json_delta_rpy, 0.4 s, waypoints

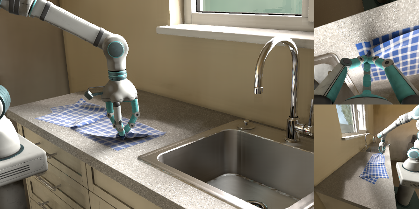R 357 -277 55, 0 0 -100, 71 71 0, 0, tips 0 -8 179, 4 9 178, -9 7 175. Camera -367 -1386 538, 60 75 -29, 77 -63 -5

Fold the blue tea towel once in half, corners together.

{"arm": {"position": {"x": 1.1, "y": 0.4, "z": 9.6}, "rotation": {"roll": 0.1, "pitch": 0.2, "yaw": 0.0}, "grip": 0.11, "thumb": {"thumb_x": 0.0, "thumb_y": 26.7, "thumb_z": -17.2}, "index": {"index_x": -27.5, "index_y": -23.0, "index_z": -26.1}, "middle": {"middle_x": 22.6, "middle_y": -15.3, "middle_z": -18.6}}}
